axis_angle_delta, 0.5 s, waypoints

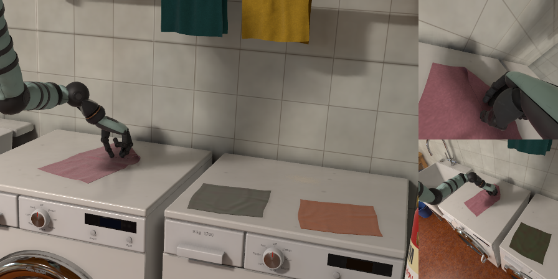R 550 -98 16, 5 -5 -100, 61 -79 7, 16, tips 14 31 124, 22 62 125, 5 63 125, -11 40 66, -27 38 60. Base. Camera -1183 -929 621, 92 28 -28, 30 -95 5

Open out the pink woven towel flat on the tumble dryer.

position: 0.3 -0.7 -0.4; rotation: 0.71 0.71 0.00 1.2; gripper: 3.2; thumb: 0.2 -1.2 0.0; index: 0.0 0.7 0.0; middle: 0.0 0.7 0.0; ring: 0.0 0.0 0.0; little: 0.0 -0.1 0.0
base: 0.0 0.0 0.0
